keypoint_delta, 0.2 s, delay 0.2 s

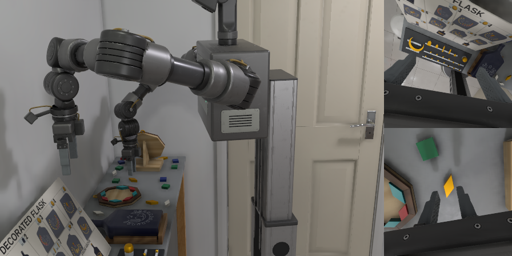R -294 764 1842, 0 100 0, 20 0 98, 32. L -337 419 1087, 0 100 0, -10 0 99, 110. Base. Camera 814, -1 29 96, 100 3 0

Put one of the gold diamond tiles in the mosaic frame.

R500526501500499500500499500 L500500500 B500500500
